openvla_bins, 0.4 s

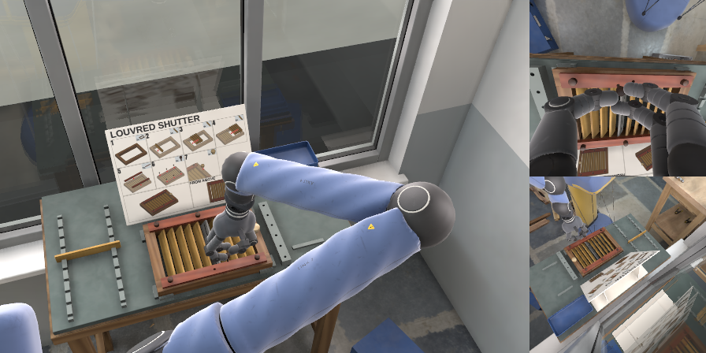R -100 210 1522, -17 69 71, -94 11 -33, 0, tips 0 -11 159, 15 18 162, -15 0 157. Base. Camera 1386, 3 -67 -74

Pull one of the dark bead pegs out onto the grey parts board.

195 115 143 128 128 128 1 128 128 128 128 128 128 128 128 128 128 128 128
